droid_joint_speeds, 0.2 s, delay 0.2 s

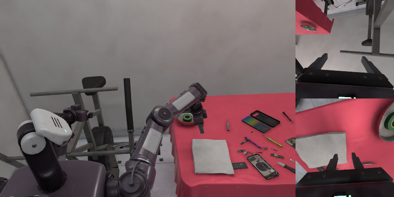R joints 104 15 117 34 69 40 -50, 613 -551 104, 1 -25 -97, 99 -12 5, 44. L joints 27 -9 -19 125 6 -85 -4, 575 40 302, 87 -32 -37, 34 94 0, 110. Torso joints 525. Camera -370 -326 940, 85 5 -53, 1 -100 -9

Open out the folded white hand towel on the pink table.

[-0.32, 0.54, 0.59, -0.71, -0.24, 0.53, -0.04, 0.60, 0.01, 0.01, -0.01, -0.01, 0.00, 0.00, 0.01, 0.00, 0.000]
